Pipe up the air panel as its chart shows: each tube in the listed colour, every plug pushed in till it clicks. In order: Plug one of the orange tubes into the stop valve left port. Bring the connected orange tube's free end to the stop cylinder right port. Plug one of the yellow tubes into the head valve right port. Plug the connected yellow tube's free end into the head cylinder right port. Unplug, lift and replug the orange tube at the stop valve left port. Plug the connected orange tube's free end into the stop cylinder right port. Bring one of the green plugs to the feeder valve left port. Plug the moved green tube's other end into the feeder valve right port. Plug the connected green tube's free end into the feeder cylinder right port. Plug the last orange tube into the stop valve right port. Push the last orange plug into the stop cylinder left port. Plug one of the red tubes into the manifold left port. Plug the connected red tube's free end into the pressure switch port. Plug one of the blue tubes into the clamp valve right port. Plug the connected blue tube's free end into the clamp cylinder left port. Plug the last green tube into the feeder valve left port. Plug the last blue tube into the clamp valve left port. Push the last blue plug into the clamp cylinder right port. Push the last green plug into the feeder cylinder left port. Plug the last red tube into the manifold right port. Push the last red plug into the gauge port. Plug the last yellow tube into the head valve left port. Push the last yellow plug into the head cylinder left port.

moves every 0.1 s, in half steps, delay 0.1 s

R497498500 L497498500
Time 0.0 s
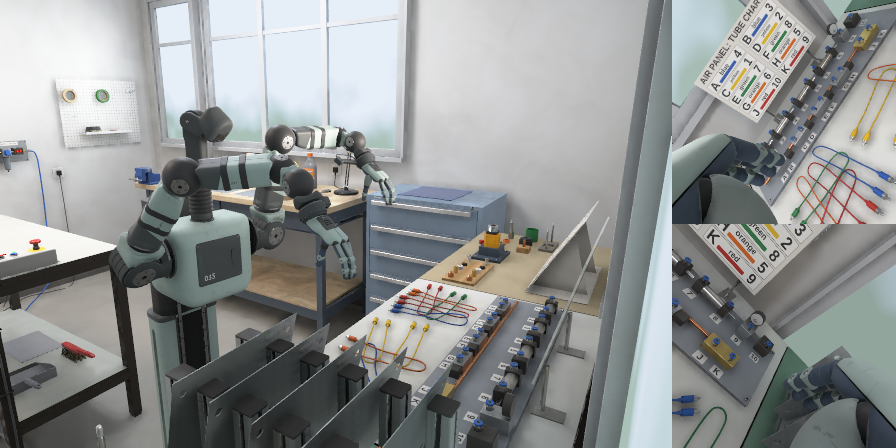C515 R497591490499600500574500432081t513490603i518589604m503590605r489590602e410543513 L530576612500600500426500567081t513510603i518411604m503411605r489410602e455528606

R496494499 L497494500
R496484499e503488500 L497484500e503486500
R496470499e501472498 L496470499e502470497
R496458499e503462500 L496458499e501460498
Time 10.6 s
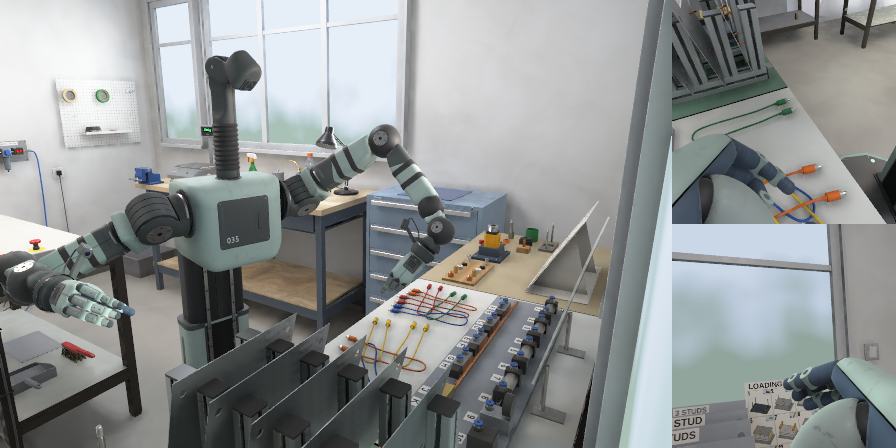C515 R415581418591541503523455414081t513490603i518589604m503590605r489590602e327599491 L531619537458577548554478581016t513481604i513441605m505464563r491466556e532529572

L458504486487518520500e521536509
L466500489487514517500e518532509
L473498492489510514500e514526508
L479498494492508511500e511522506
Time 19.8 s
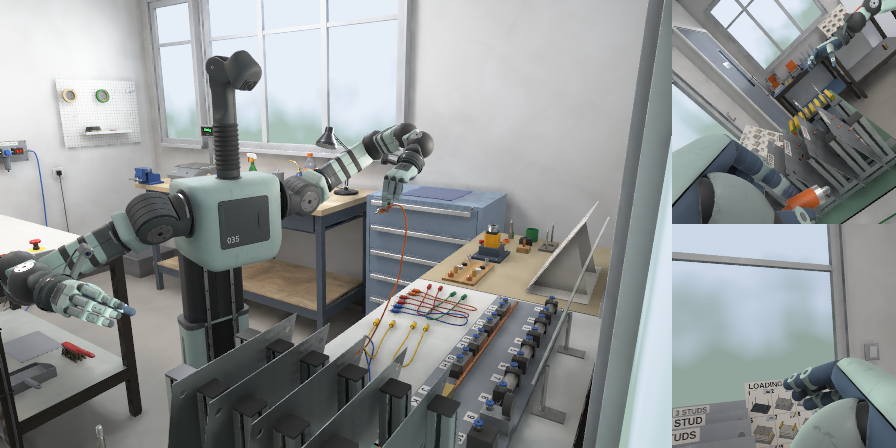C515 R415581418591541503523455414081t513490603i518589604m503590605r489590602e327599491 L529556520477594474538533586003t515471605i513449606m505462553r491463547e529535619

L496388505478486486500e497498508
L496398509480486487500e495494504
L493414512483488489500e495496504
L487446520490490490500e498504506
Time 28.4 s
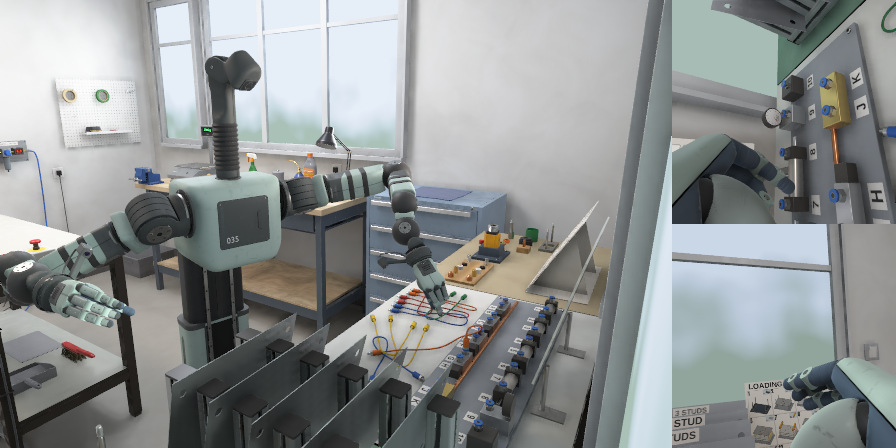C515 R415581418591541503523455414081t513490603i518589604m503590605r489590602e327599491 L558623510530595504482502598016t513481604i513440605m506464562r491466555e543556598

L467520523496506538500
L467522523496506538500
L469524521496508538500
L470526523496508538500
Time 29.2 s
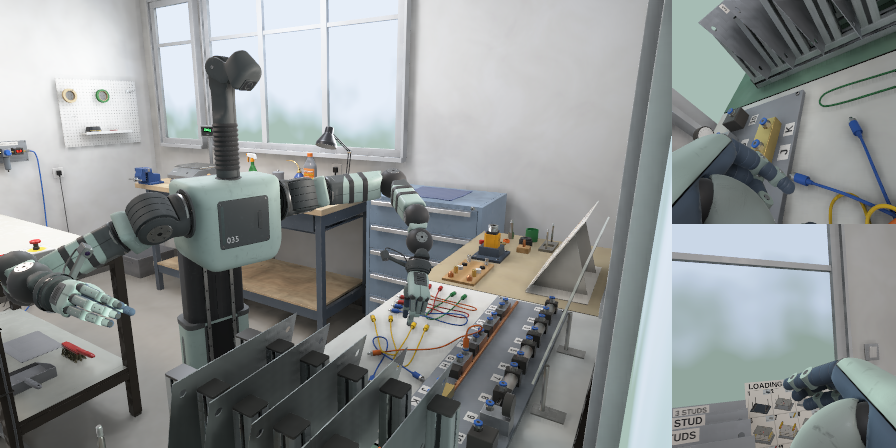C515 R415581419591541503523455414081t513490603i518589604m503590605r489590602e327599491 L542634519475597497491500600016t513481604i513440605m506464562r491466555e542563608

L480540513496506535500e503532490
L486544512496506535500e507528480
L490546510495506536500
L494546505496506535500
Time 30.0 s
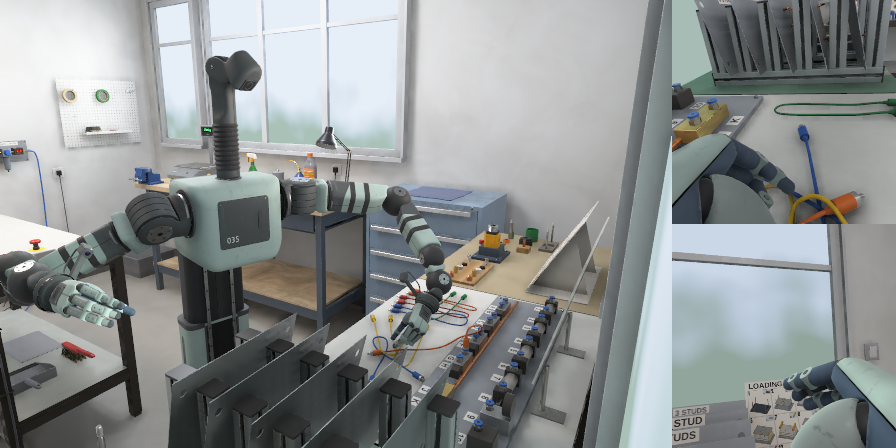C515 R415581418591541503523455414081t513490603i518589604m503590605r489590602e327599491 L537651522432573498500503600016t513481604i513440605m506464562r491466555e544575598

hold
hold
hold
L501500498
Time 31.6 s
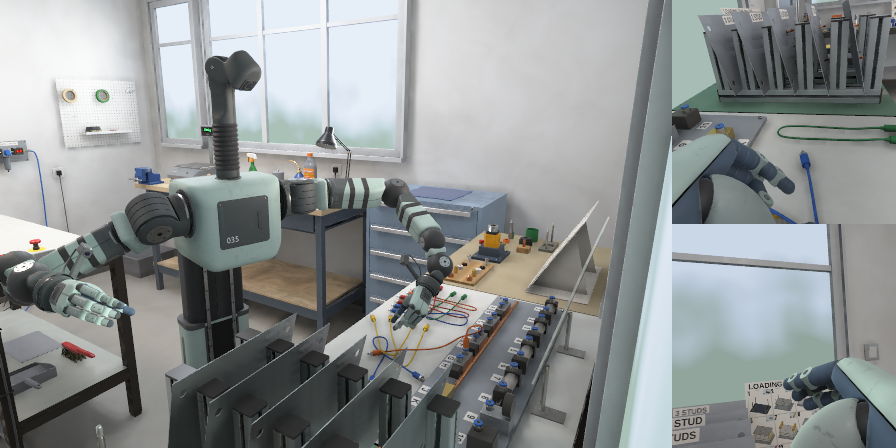C515 R415581419591541503523455414081t513490603i518589604m503590605r489590602e327599491 L536639521432573497499503600016t513481604i513440605m506464562r491466555e543570603

L500552500
L499548502
L498538503
L499522502
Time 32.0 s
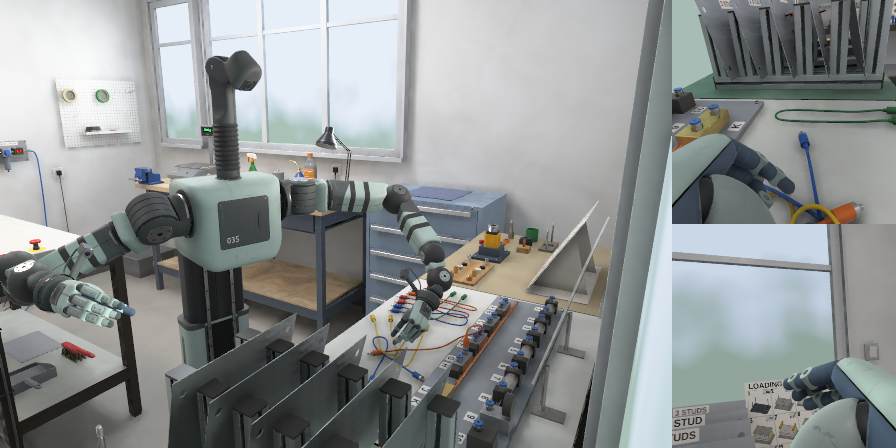C515 R415581418591541503523455414081t513490603i518589604m503590605r489590602e327599491 L537649521432573498499503600016t513481604i513440605m506464562r491466555e544574599

hold
hold
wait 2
L476504499500506500500t500499500i500502500
L454510495500510500500t500498500i500503500
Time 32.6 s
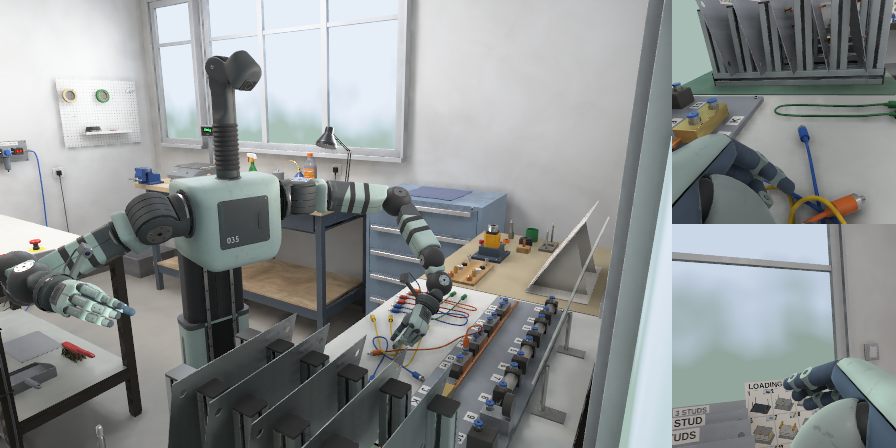C515 R415581419591541503523455414081t513490603i518589604m503590605r489590602e327599491 L536651521432573498500503600016t513481604i513440605m506464562r491466555e544575597

L449524494500512500500t501488497i502512497m500500499r500500499
L458534496500510500500t500498500i500502500m500500501r500500501
L477530497500506500500t501493498i501507498m500499500r500500499
L490520500t500504501i499496501m500500501r500500501
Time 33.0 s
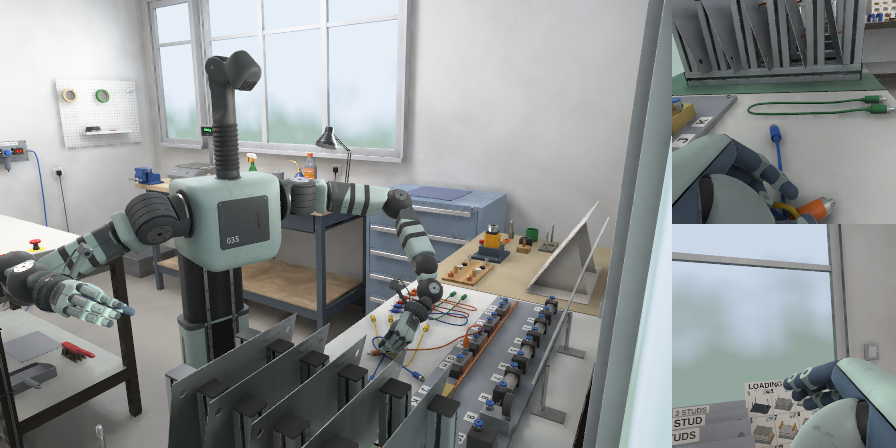C515 R415581418591541503523455414081t513490603i518589604m503590605r489590602e327599491 L527656520432573503507502600006t513474603i514448604m506464561r491466555e544577594

L496512502
L498508503t497505502i499495501
Lt496505502
Lt495505502i500499501
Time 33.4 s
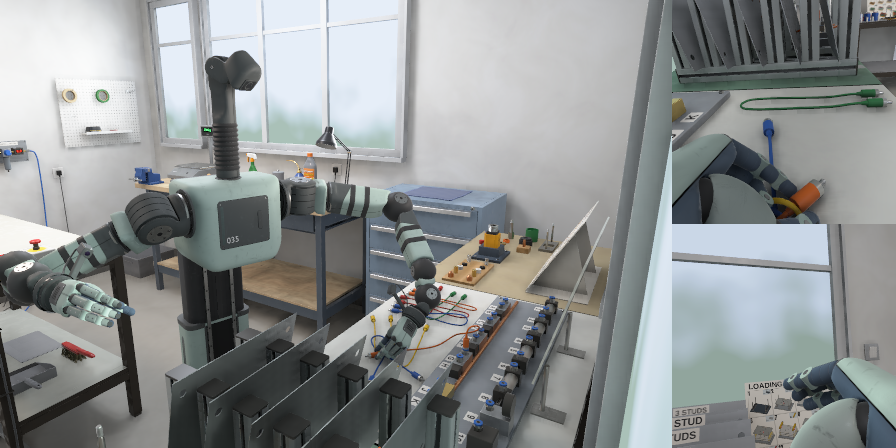C515 R415581419591541503523455414081t513490603i518589604m503590605r489590602e327599491 L526658520432573504508503600009t516475603i513444605m506464562r491466556e544578593

hold
Lt494506501i500501500
Lt493506500
Lt493507500
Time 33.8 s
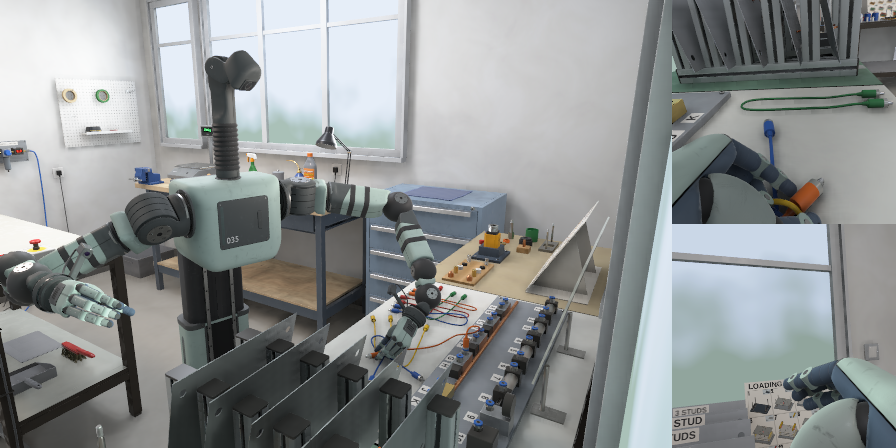C515 R415581418591541503523455414081t513490603i518589604m503590605r489590602e327599491 L526658519432573504508503600010t516476605i513443606m506464562r491466556e544578593

Lt492507500
hold
Lt492507501
L500500503t492507501
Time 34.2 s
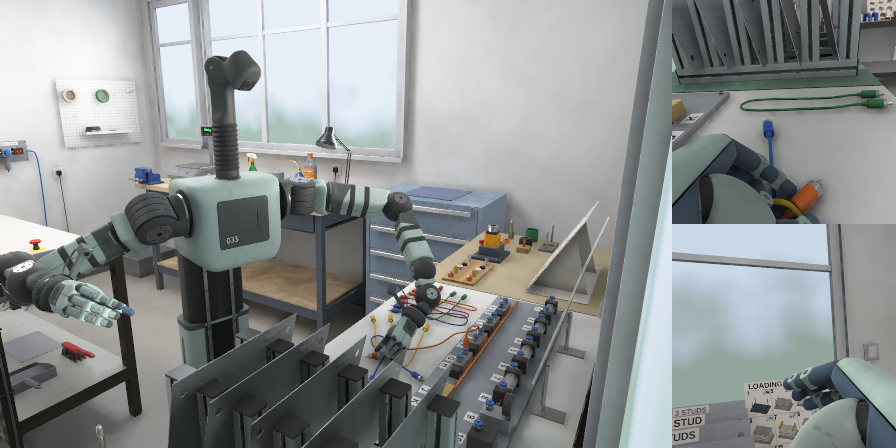C515 R415581418591541503523455414081t513490603i518589604m503590605r489590602e327599491 L526658519432573504508503600010t515477604i513444605m506464562r491466556e544578593

Lt491507501
Lt492507500
hold
hold
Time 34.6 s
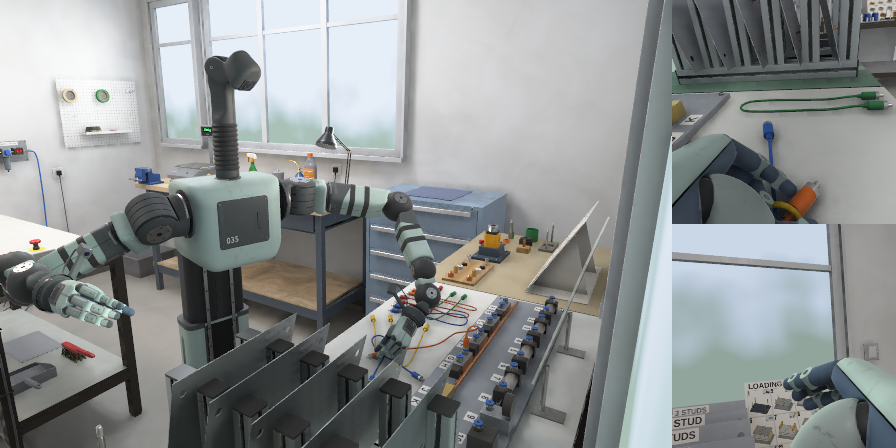C515 R415581418591541503523455414081t513490603i518589604m503590605r489590602e327599491 L526657519432573504508502600012t513479605i513444605m506464562r491466556e544578592

Lt493508500i500497500
Lt493509500
Lt493509499
hold
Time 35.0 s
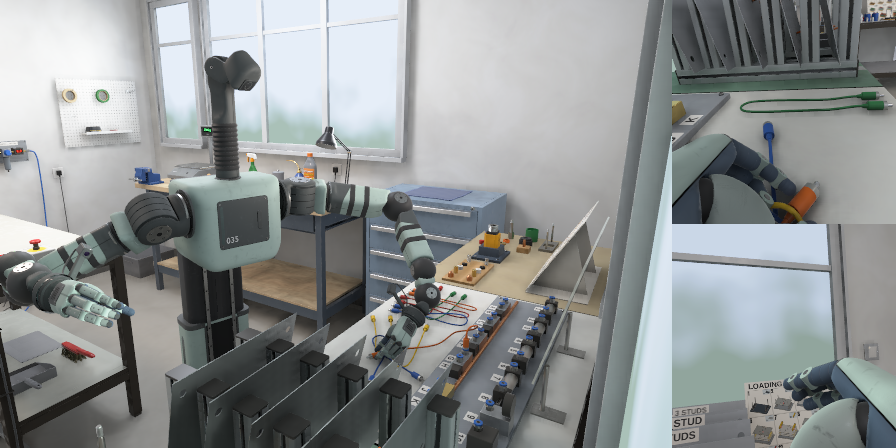C515 R415581418591541503523455414081t513490603i518589604m503590605r489590602e327599491 L526657519432573504508502600015t512480605i513441605m506464562r491466556e544578592

hold
hold
hold
Lt494505500
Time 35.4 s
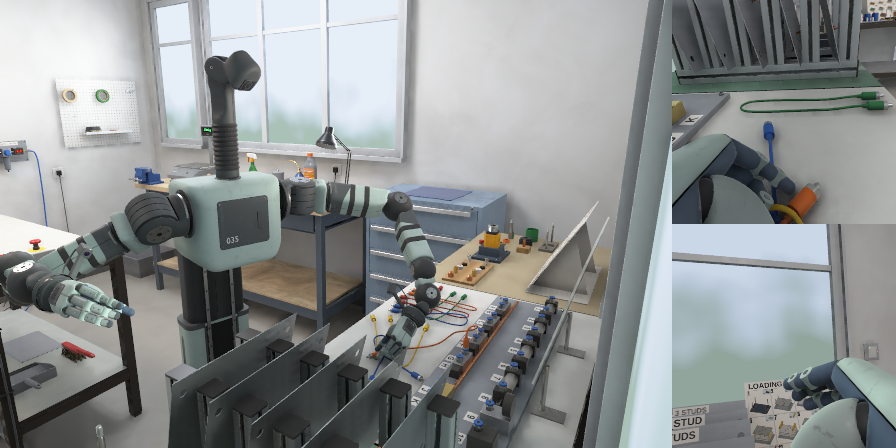C515 R415581418591541503523455414081t513490603i518589604m503590605r489590602e327599491 L526657519432573504508502600018t512483604i513441605m506464562r491466556e544578592

L507496508
L513486510
L524478508t496503501
L538472506t501499501
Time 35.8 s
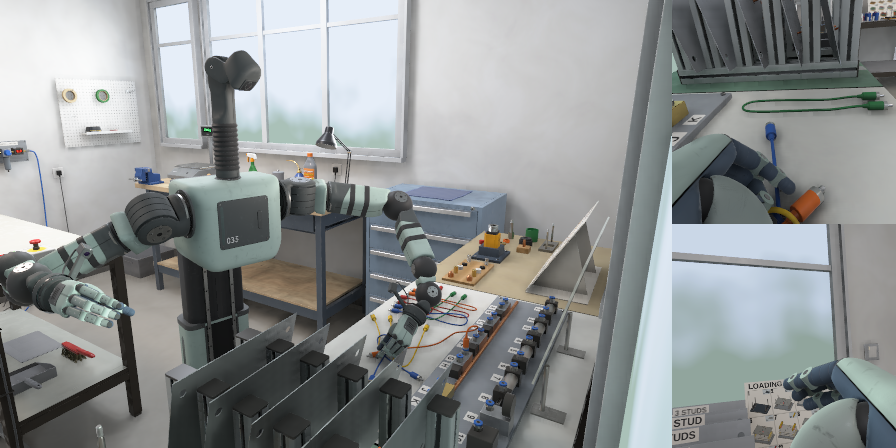C515 R415581418591541503523455414081t513490603i518589604m503590605r489590602e327599491 L528655520432573504508502600021t507486604i513441605m506464562r491466556e544576594

L545474504t505495501
L540482503
L525490504t504496500
hold
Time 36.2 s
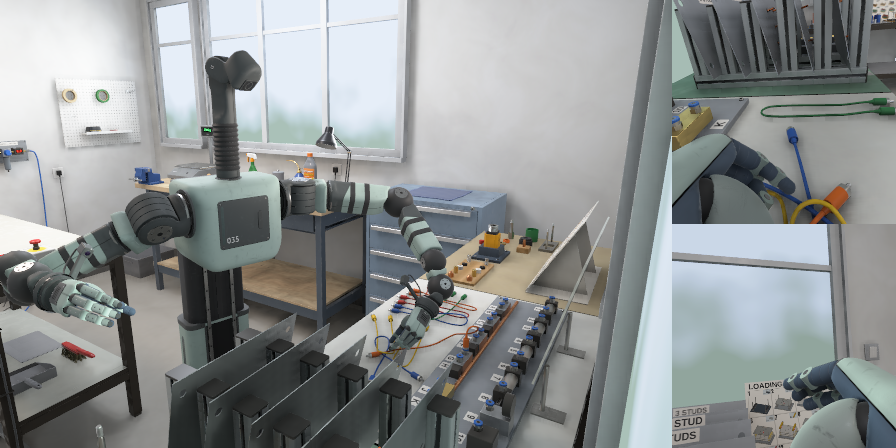C515 R415581419591541503523455414081t513490603i518589604m503590605r489590602e327599491 L536651520432573503508503600018t510483605i513441605m506464562r491466556e545575593

hold
L499500502
hold
hold
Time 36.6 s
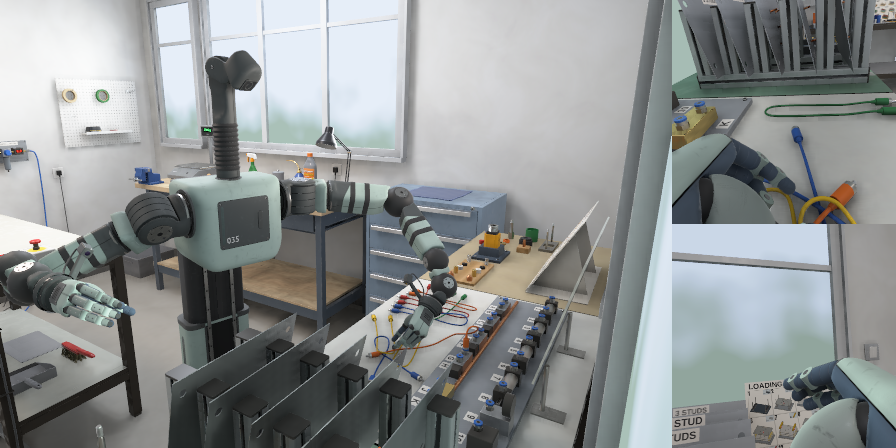C515 R415581419591541503523455414081t513490603i518589604m503590605r489590602e327599491 L537651521432573504508502600016t512481605i513441605m506464562r491466556e545574593

hold
hold
hold
L499498502
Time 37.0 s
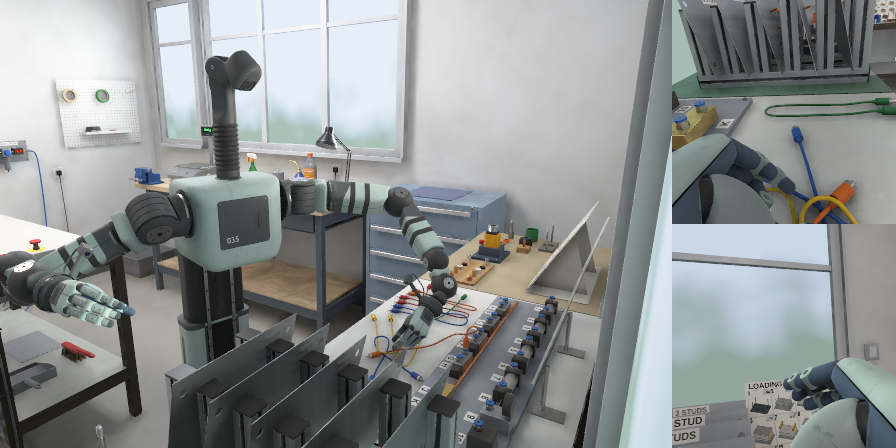C515 R415581418591541503523455414081t513490603i518589604m503590605r489590602e327599491 L537651521432573504508502600016t512481605i513441605m506464562r491466556e545574592

hold
hold
L482502501500486500500
L464504498498472499500
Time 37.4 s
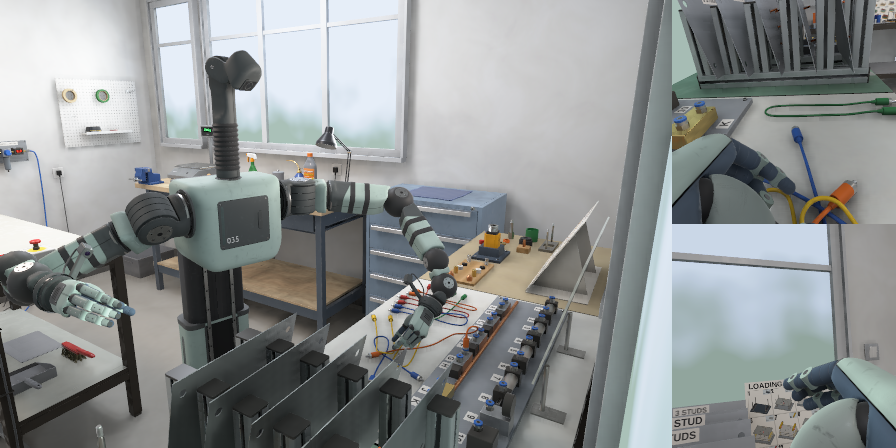C515 R415581418591541503523455414081t513490603i518589604m503590605r489590602e327599491 L537651521432573504508502600016t512481605i513441605m506464562r491466556e545574592

L457504500498466499500
L458506498500466500500
L461516498500466500500
L468522499497468500500
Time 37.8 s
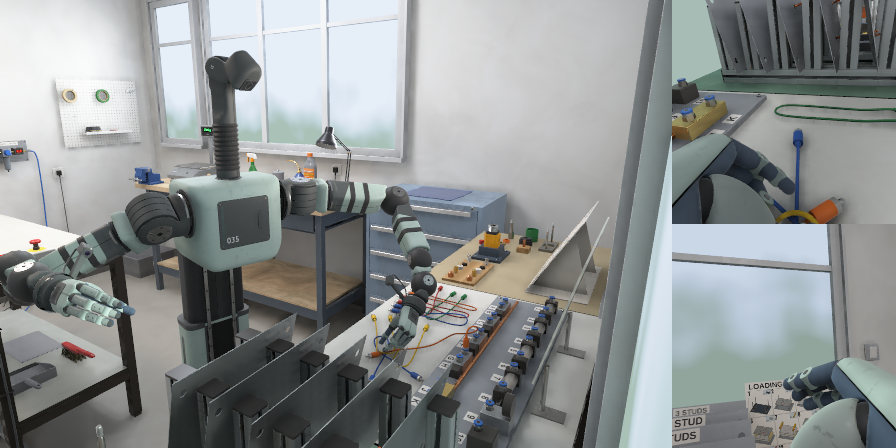C515 R415581419591541503523455414081t513490603i518589604m503590605r489590602e327599491 L529652519433573488485502599016t512481605i513441605m506464562r491466556e543576604

L480522500497480500500
L489518502
L496510502
hold
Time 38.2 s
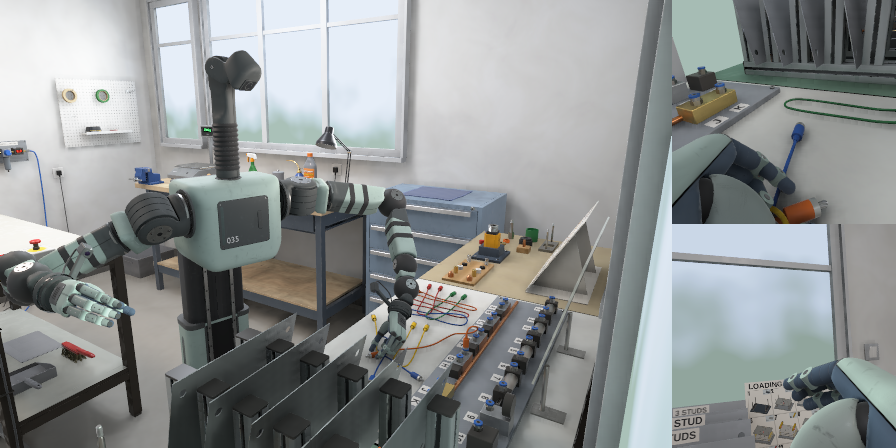C515 R415581419591541503523455414081t513490603i518589604m503590605r489590602e327599491 L524657518436573477470503595016t512481605i513441605m506464562r491466556e542579607

hold
hold
hold
hold
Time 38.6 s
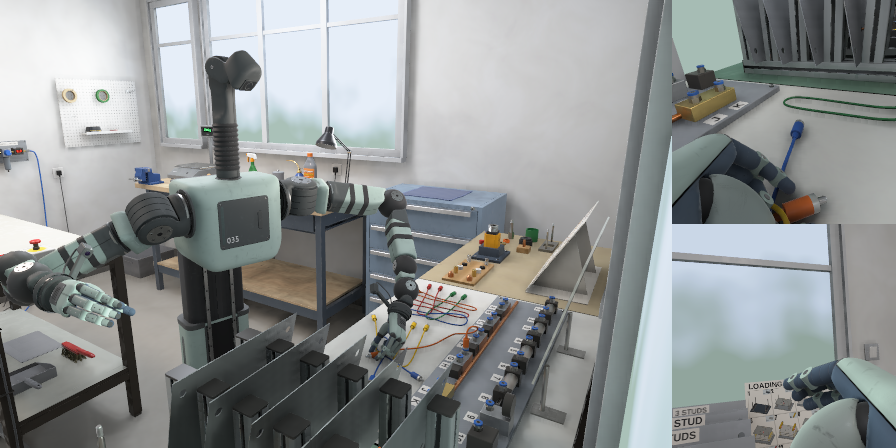C515 R415581418591541503523455414081t513490603i518589604m503590605r489590602e327599491 L524658519436573477470503595016t512481605i513441605m506464562r491466556e542579607

hold
hold
hold
hold
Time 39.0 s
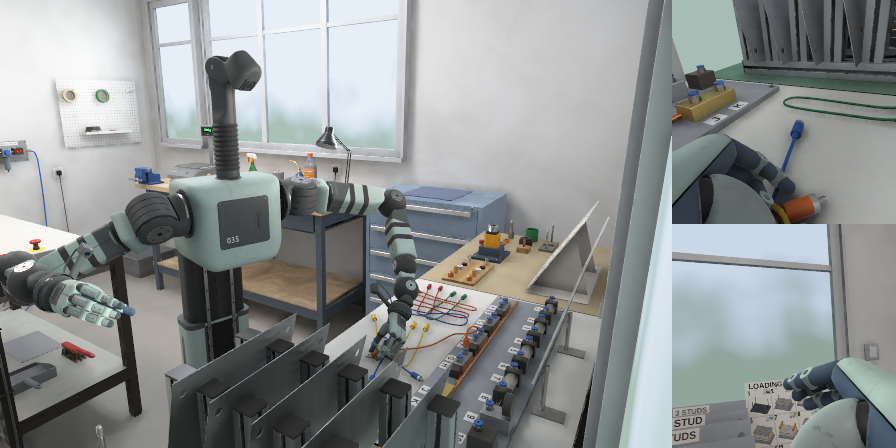C515 R415581418591541503523455414081t513490603i518589604m503590605r489590602e327599491 L524658519436573477470503595016t512481605i513441605m506464562r491466556e542579607

hold
Lt501498500i500501500
L500498503t501495500i500504500
L502498504t500494500i500505500
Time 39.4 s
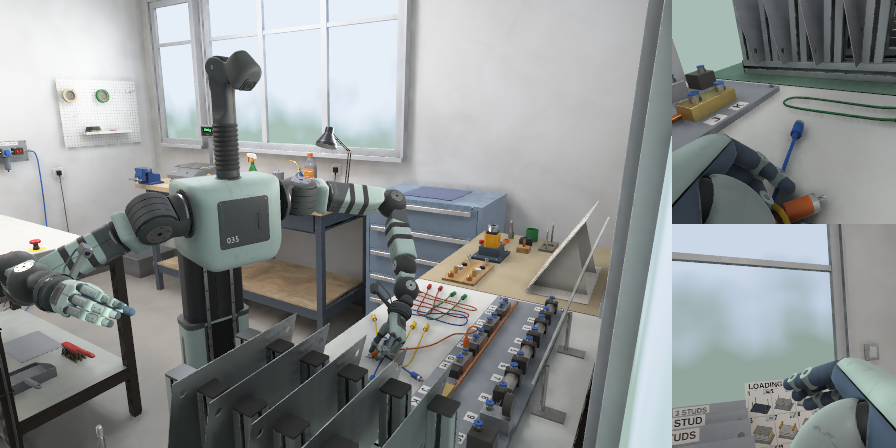C515 R415581418591541503523455414081t513490603i518589604m503590605r489590602e327599491 L524657519436573477470503595016t512481605i513441605m506464562r491466556e542579607

Lt500494500i500505500
Lt500494500i500505500
Lt500494500i500505500
Lt500494500i501506500
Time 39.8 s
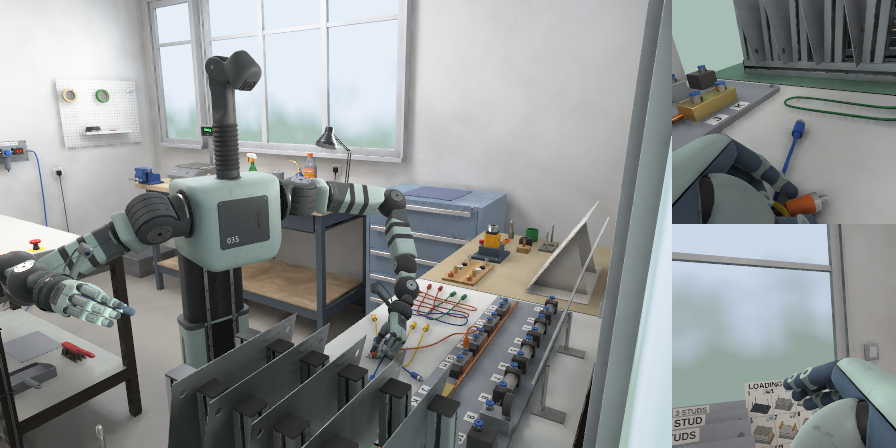C515 R415581419591541503523455414081t513490603i518589604m503590605r489590602e327599491 L524657519436573477470503595006t513474605i513446606m506464562r491466556e541579607

Li501506500
Lt500492498i501508498m500500499r500500499
Lt501484494i502515494m500500498r500500497
Lt502478491i504521491m500500497
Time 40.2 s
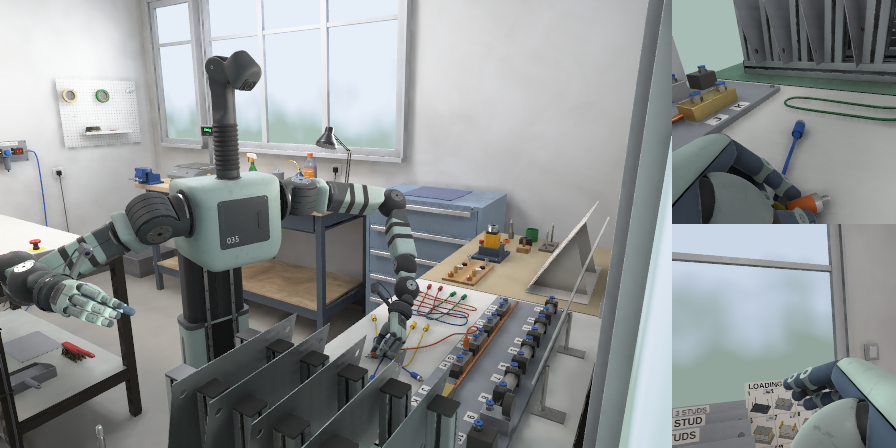C515 R415581418591541503523455414081t513490603i518589604m503590605r489590602e327599491 L524657519436573477470504595002t513472606i513449606m506464562r491466556e541579607

Li504520492
Lt502479492m500500497r500500498
Lr500500498
Lt501482494i503517494m500500497r500500498
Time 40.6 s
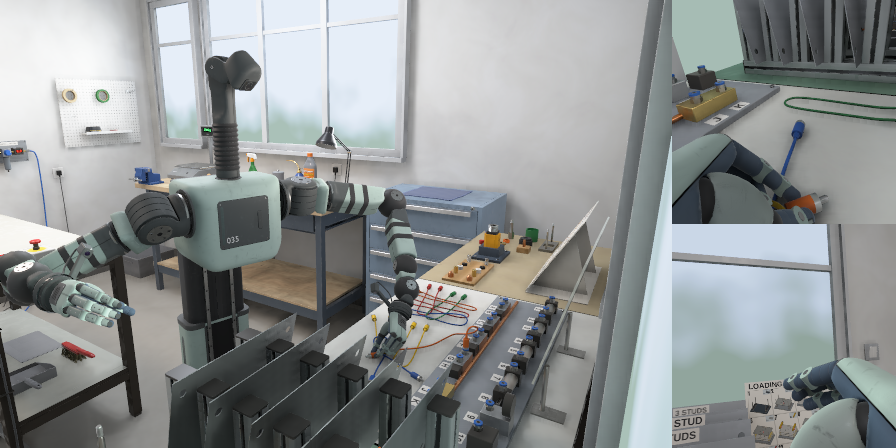C515 R415581418591541503523455414081t513490603i518589604m503590605r489590602e327599491 L524657519436573477470504595000t513470605i513450606m506464559r491466553e541579607

Lt500487496i502512496r500500498
Lt500489497i502511497m500500497r500500498
Lr500499498
Lm500500498r500499498
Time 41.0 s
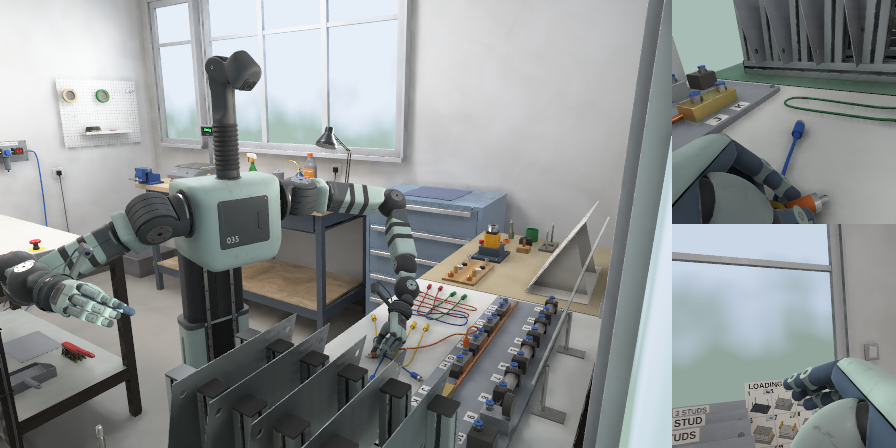C515 R415581419591541503523455414081t513490603i518589604m503590605r489590602e327599491 L524657519436573477470504595001t513470605i513450606m506464556r491466550e541579607

Lm500499498
hold
Lr500499499
Lt500492497i501508497m500500501r500499500
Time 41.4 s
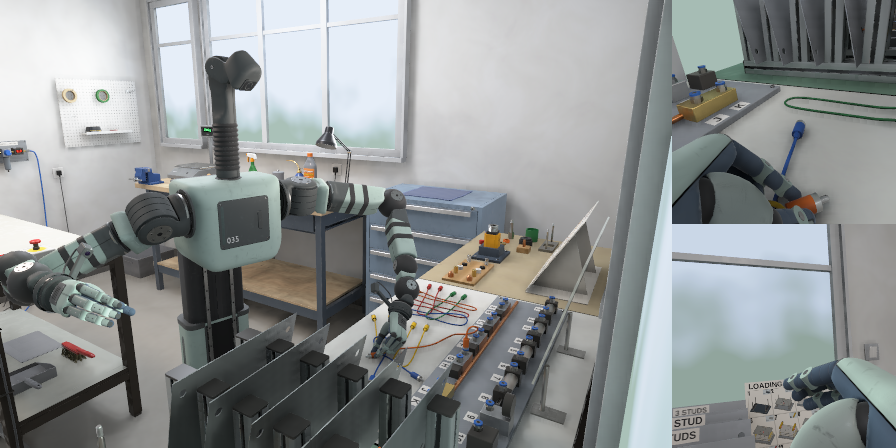C515 R415581419591541503523455414081t513490603i518589604m503590605r489590602e327599491 L524657519436573477470504595001t513470605i513450606m506463553r491465548e541579607

Lt500501499i500499499m500501504r500501504
Lt500509499i500492499m499501507r500501505
Lt500510499i500491499r500501505
Lt499510499i499491499m500500504r500501504
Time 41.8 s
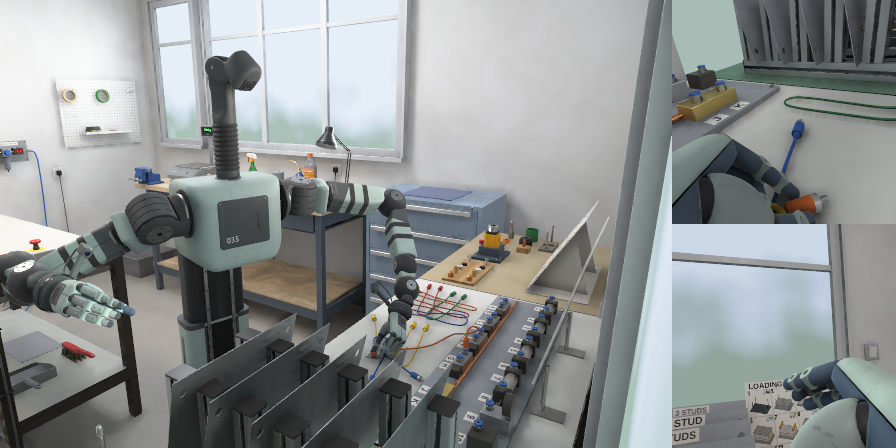C515 R415581418591541503523455414081t513490603i518589604m503590605r489590602e327599491 L524657519436573477470503595007t513475605i513446605m505464559r492466552e541579607

L499498502t499505500i499496500m500500502
Lt500502500m500500502
hold
hold
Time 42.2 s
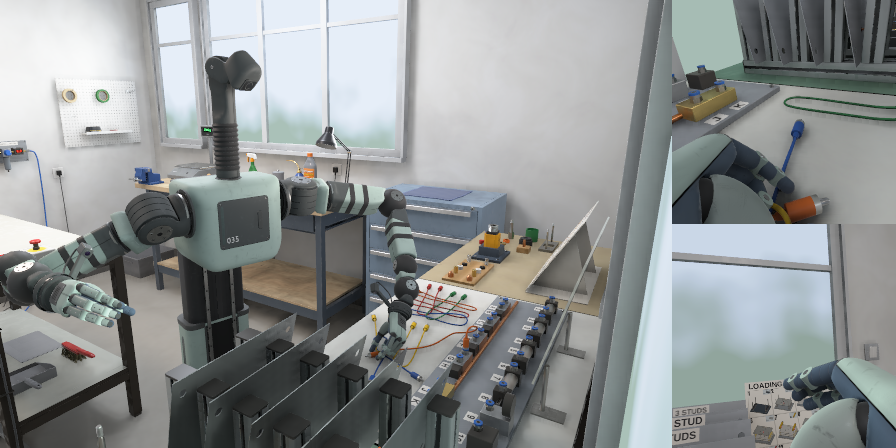C515 R415581418591541503523455414081t513490603i518589604m503590605r489590602e327599491 L524657519436573477470503595017t512482604i513440605m505464562r492467555e541579607

Li500501500
hold
hold
L503488502
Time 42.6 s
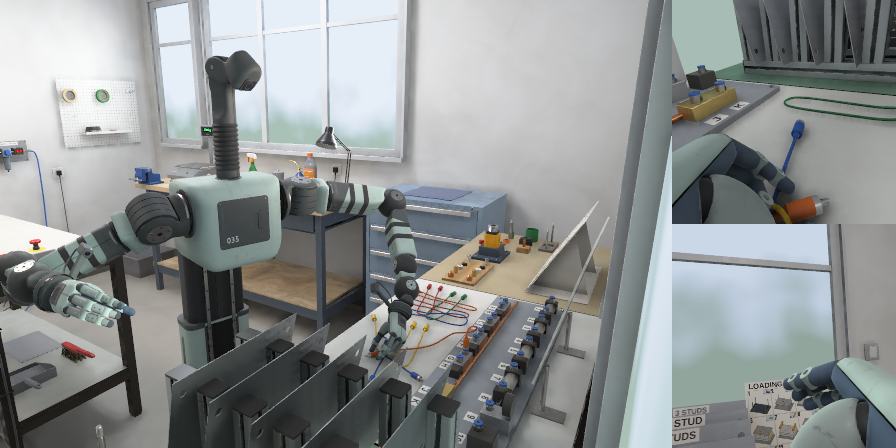C515 R415581418591541503523455414081t513490603i518589604m503590605r489590602e327599491 L524657519436573477470503595017t513482604i513440605m505464562r492467555e541579607

L508476506
L520470513
L534470518
L537476518502500501500
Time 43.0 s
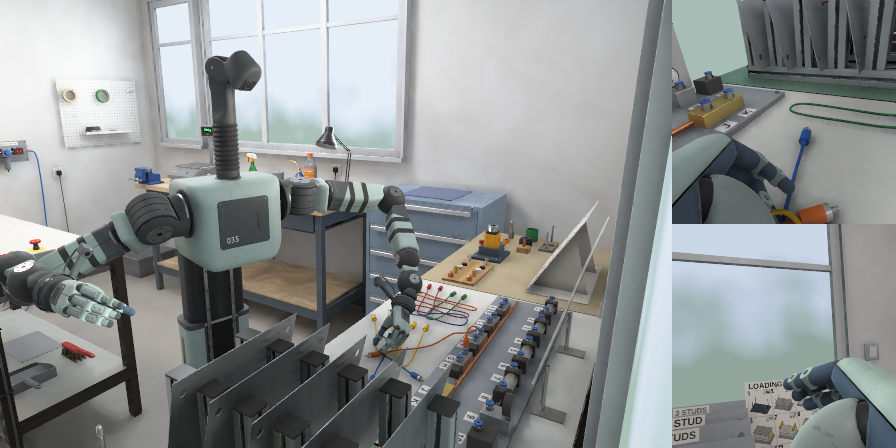C515 R415581418591541503523455414081t513490603i518589604m503590605r489590602e327599491 L528652521436573477470504595017t513482604i513440605m505464562r492467555e541576609

L535484517
L522492511
L508498506
hold
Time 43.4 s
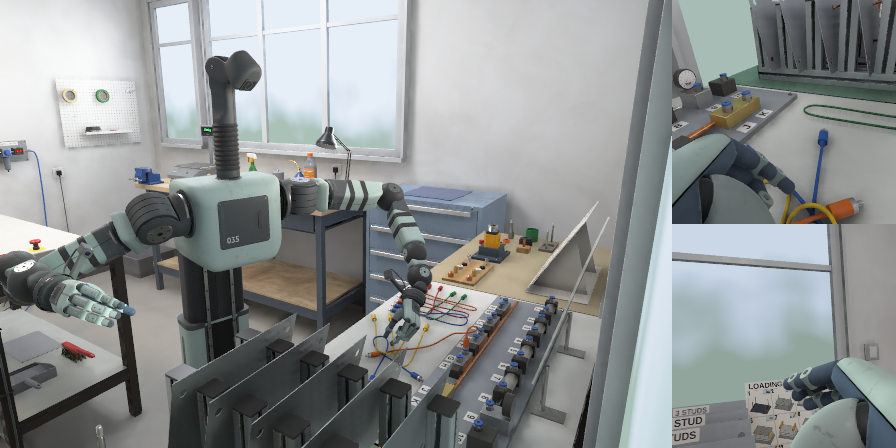C515 R415581419591541503523455414081t513490603i518589604m503590605r489590602e327599491 L534650523435573478470503595017t513482604i513440605m505464562r492467555e540574612

L499498502
hold
hold
hold
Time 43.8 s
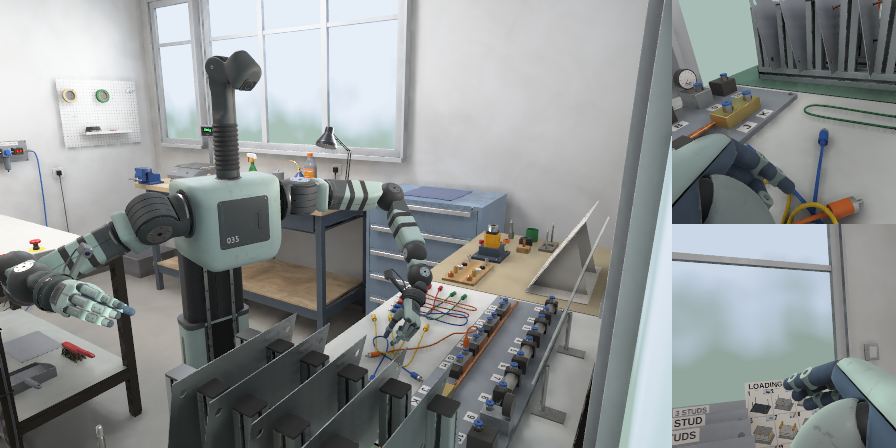C515 R415581419591541503523455414081t513490603i518589604m503590605r489590602e327599491 L534650523435573478470503595017t513482604i513440605m505464562r492467555e540574612

hold
hold
hold
hold
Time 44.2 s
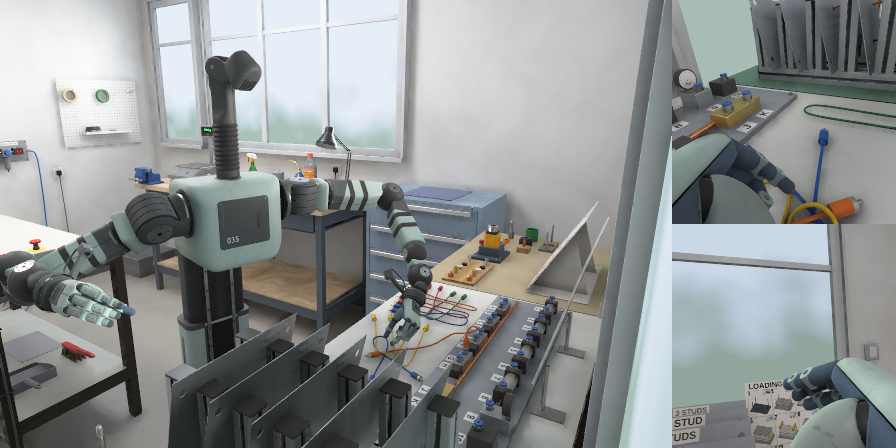C515 R415581419591541503523455414081t513490603i518589604m503590605r489590602e327599491 L534650523435573478470503595017t513482604i513440605m505464562r492467555e540574612

hold
hold
hold
hold
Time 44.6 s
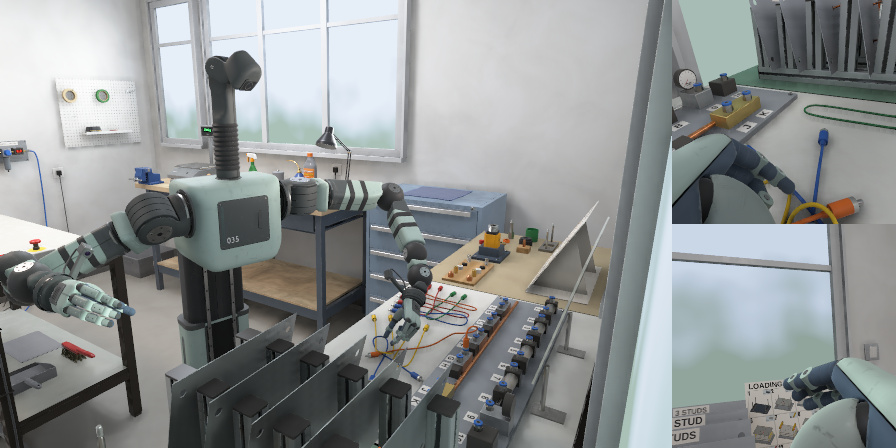C515 R415581419591541503523455414081t513490603i518589604m503590605r489590602e327599491 L534650523435573478470503595017t513482604i513440605m505464562r492467555e540574612

hold
hold
hold
hold
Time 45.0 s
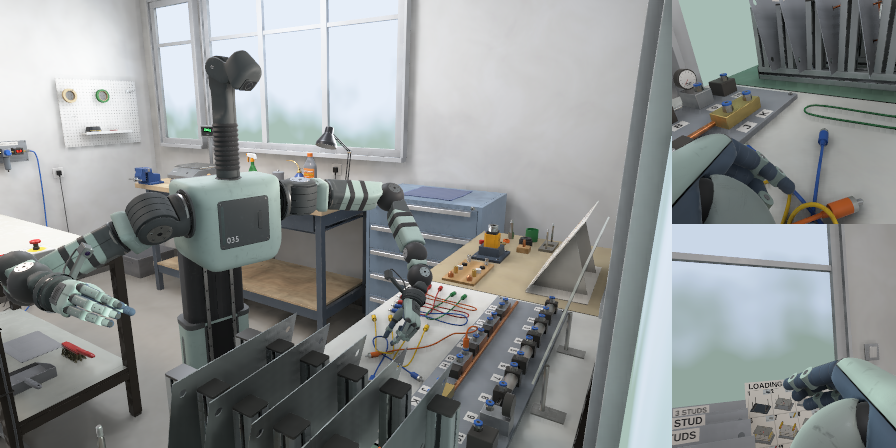C515 R415581419591541503523455414081t513490603i518589604m503590605r489590602e327599491 L534650523435573478470503595017t513482604i513440605m505464562r492467555e540574612

hold
hold
hold
hold
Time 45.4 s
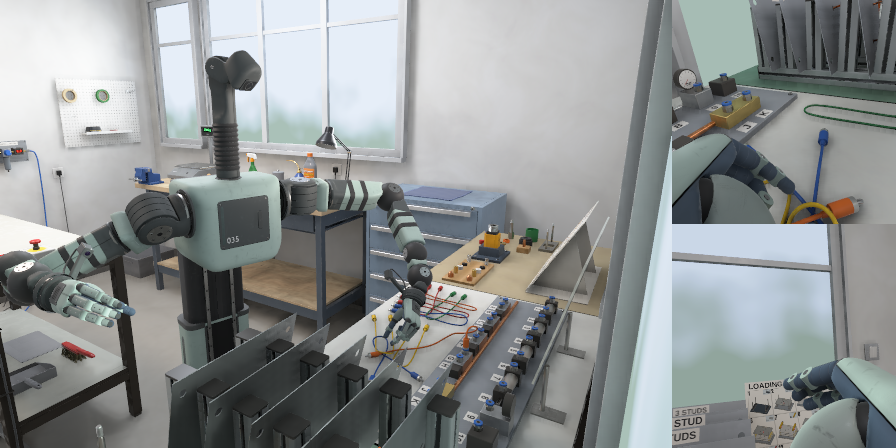C515 R415581419591541503523455414081t513490603i518589604m503590605r489590602e327599491 L534650523435573478470503595017t513482604i513440605m505464562r492467555e540574612

hold
hold
hold
hold
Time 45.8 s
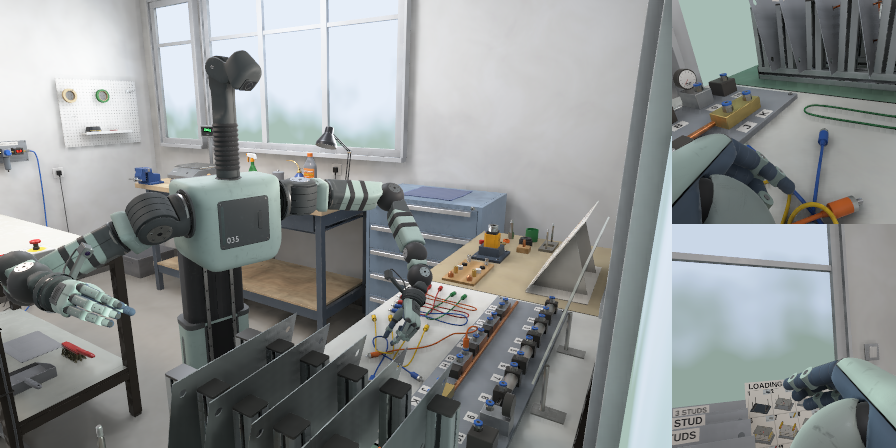C515 R415581419591541503523455414081t513490603i518589604m503590605r489590602e327599491 L534650523435573478470503595017t513482604i513440605m505464562r492467555e540574612

hold
hold
hold
hold
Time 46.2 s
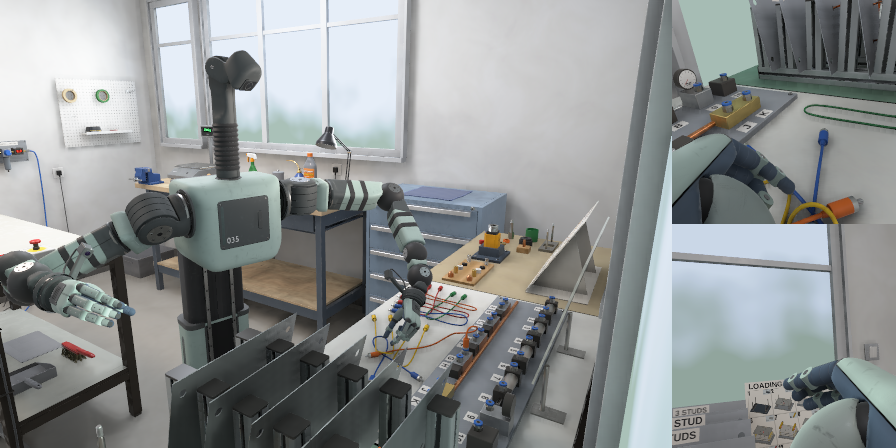C515 R415581419591541503523455414081t513490603i518589604m503590605r489590602e327599491 L534650523435573478470503595017t513482604i513440605m505464562r492467555e540574612

hold
hold
hold
hold
